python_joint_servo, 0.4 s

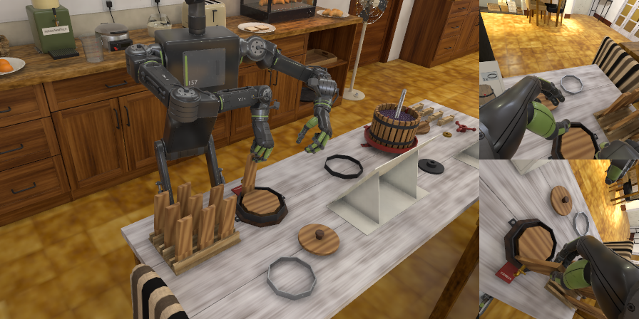R joints 83 -8 -97 95 60 -100 78, 357 97 939, -17 -40 -90, 92 26 -29, 7, tips 17 37 125, 22 60 122, 4 58 119, -10 40 66, -21 39 60. L joints 26 63 -22 117 74 -56 60, 476 221 1032, 1 -71 -71, -98 -13 12, 34, tips 15 -22 124, 24 -71 126, 7 -72 125, -10 -40 66, -21 -39 60. Torso joints 466. Base. Camera 1362 -444 1679, -75 36 -55, 41 91 4
right.servo_j([1.447, -0.143, -1.699, 1.661, 1.055, -1.747, 1.369])
right.gripper.move(0.007)
right.move_thumb(0.017, 0.037, 0.125)
right.move_index(0.022, 0.060, 0.122)
right.move_middle(0.004, 0.058, 0.119)
right.move_ring(-0.010, 0.040, 0.066)
right.move_little(-0.021, 0.039, 0.060)
left.servo_j([0.458, 1.098, -0.379, 2.034, 1.297, -0.980, 1.046])
left.gripper.move(0.034)
left.move_thumb(0.015, -0.022, 0.124)
left.move_index(0.024, -0.071, 0.126)
left.move_middle(0.007, -0.072, 0.125)
left.move_ring(-0.010, -0.040, 0.066)
left.move_little(-0.021, -0.039, 0.060)
torso.move(0.466)
base.move(0.000, 0.000, 0.000)

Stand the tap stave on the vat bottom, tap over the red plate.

right.servo_j([1.404, -0.140, -1.690, 1.653, 1.012, -1.760, 1.355])
right.gripper.move(0.000)
right.move_thumb(0.018, 0.058, 0.117)
right.move_index(0.021, 0.051, 0.119)
right.move_middle(0.004, 0.052, 0.117)
right.move_ring(-0.010, 0.040, 0.067)
right.move_little(-0.021, 0.039, 0.059)
left.servo_j([0.461, 1.099, -0.378, 2.035, 1.300, -0.983, 1.047])
left.move_index(0.023, -0.071, 0.125)
left.move_ring(-0.010, -0.040, 0.067)
torso.move(0.464)
